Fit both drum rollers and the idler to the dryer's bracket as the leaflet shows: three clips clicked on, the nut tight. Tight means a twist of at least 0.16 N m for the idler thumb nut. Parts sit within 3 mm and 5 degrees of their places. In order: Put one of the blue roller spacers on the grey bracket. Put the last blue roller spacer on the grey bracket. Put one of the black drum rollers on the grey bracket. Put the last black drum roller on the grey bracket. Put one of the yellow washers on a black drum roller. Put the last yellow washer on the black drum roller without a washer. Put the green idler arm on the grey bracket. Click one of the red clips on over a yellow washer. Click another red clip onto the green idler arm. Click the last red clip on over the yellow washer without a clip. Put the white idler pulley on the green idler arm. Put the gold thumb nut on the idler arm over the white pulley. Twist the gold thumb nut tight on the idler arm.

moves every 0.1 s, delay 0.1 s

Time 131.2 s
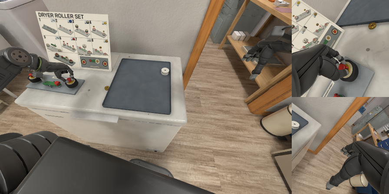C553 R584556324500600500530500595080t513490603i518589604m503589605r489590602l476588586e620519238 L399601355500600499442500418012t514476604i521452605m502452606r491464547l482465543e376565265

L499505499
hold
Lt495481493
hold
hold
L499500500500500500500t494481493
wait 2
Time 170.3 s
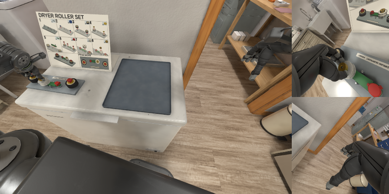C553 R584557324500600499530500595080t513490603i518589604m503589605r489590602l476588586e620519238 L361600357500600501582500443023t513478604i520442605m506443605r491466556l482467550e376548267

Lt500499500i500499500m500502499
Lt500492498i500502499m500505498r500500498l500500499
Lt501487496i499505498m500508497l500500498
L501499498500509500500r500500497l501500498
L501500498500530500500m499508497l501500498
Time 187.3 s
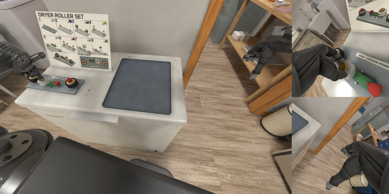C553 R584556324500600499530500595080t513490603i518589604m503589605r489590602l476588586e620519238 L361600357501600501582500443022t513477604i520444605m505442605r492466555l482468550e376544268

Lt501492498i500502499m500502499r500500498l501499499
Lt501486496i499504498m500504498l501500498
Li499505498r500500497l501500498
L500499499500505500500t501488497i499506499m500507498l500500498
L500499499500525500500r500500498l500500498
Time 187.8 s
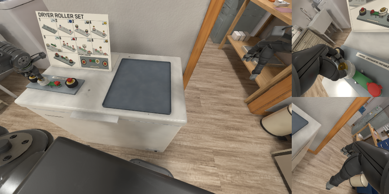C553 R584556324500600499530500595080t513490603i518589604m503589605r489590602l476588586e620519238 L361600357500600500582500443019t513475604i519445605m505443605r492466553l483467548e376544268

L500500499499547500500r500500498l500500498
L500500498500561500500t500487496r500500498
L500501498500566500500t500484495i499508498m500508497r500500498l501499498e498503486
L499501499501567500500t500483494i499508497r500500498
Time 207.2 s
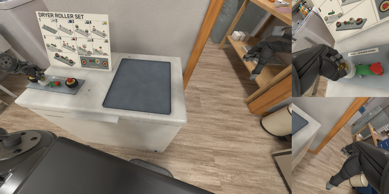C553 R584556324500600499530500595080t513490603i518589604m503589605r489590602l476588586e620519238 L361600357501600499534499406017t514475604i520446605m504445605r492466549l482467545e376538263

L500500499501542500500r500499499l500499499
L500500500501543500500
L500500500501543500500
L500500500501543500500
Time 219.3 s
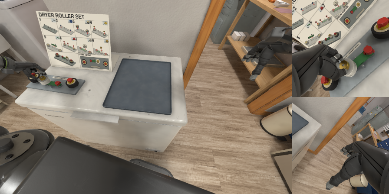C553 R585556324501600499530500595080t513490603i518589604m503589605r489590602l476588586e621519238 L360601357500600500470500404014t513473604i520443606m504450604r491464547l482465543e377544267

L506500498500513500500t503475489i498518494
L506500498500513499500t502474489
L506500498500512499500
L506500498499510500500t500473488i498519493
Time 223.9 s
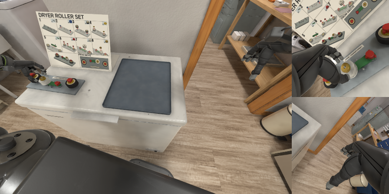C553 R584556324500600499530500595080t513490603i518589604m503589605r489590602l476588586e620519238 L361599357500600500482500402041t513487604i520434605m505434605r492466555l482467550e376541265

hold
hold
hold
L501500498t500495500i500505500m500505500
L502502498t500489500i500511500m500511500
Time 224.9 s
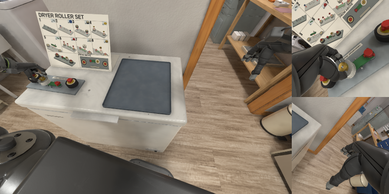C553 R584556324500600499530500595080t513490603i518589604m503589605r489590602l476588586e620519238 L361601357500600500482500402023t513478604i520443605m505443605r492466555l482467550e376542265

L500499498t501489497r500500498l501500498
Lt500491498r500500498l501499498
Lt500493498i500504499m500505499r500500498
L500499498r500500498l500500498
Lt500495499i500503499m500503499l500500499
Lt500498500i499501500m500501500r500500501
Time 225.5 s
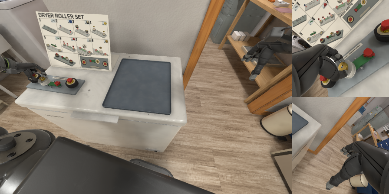C553 R584556324500600499530500595080t513490603i518589604m503589605r489590602l476588586e620519238 L361601357500600500482500402020t513476604i520445605m506444605r492466551l483466546e376542265

Lt500501500i500499500m500499500l500500501
Li500498500m500499500
Lt500502500i500498500m500498500
Lt500502500i500498500m500497500
Lt500506500i500494500m500494500l500500501
Lt500508500i500493500m500493500r500500502
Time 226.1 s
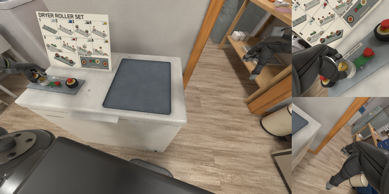C553 R584556324500600499530500595080t513490603i518589604m503589605r489590602l476588586e620519238 L361601357500600500482500402025t513479604i520442605m506441605r492466552l482467547e376542265

Li500494500l500501502
hold
Lt500502500r500500502l500500501
Ll500500501
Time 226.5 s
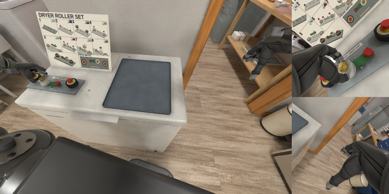C553 R584556324500600499530500595080t513490603i518589604m503589605r489590602l476588586e620519238 L361601357500600500482500402040t513487604i520435605m506435605r492466555l482467549e376542265

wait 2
Ll501500501
L501498499
L501497498
L501493498
L501487498
L501481499
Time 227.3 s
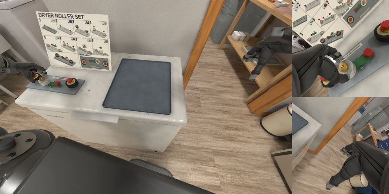C553 R584556324500600499530500595080t513490603i518589604m503589605r489590602l476588586e620519238 L361600357500600500482500402040t513487604i520435605m506434605r492466556l482467550e376541265

L500477499
L500482499
hold
hold
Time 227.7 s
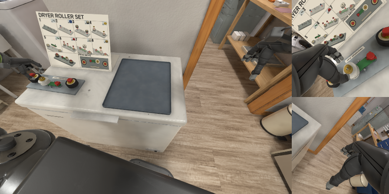C553 R584556324500600499530500595080t513490603i518589604m503589605r489590602l476588586e620519238 L361594357500600500482500402040t513487604i520435605m506434605r492466556l482467550e376540264

hold
L501498499
hold
L501493498t500506500i500494500m500494500
L500483496t500511500i500489500m500489500
L499471494t500516500i500484500m500484500
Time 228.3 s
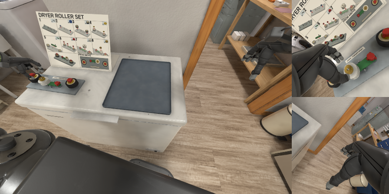C553 R584556324500600499530500595080t513490603i518589604m503589605r489590602l476588586e620519238 L361593357500600500482500402043t513488604i520433605m506433605r492466556l482467550e376540264

L499459492t500517499i500486500m500483500
L499455491t500513499i499490500m500487500
L499456491i500493499
L499464492i500496499
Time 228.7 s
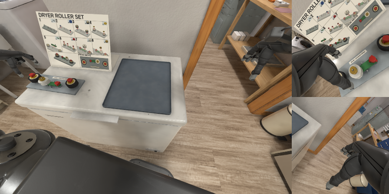C553 R584556324500600499530500595080t513490603i518589604m503589605r489590602l476588586e620519238 L360582355500600500482500402081t513508604i520415605m506413606r492466556l482467550e376538262

L499474494t500501500
L500484496
hold
hold
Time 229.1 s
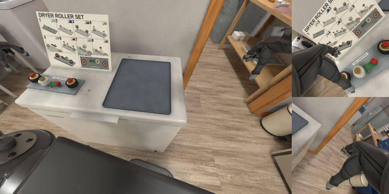C553 R584556324500600499530500595080t513490603i518589604m503589605r489590602l476588586e620519238 L360573353500600500482500402081t513511603i520411604m506411606r492466556l482467550e376536261

hold
hold
hold
hold
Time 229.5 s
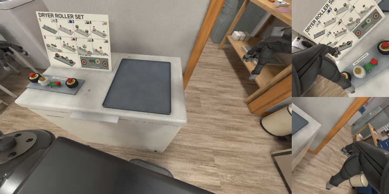C553 R584556324500600499530500595080t513490603i518589604m503589605r489590602l476588586e620519238 L360572353500600500482500402081t513511603i520411604m506411606r492466556l482467550e376536261

hold
hold
hold
hold
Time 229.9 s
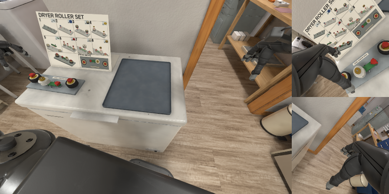C553 R584556324500600499530500595080t513490603i518589604m503589605r489590602l476588586e620519238 L360572353500600500482500402081t513511603i520411604m506411606r492466556l482467550e376536261

done
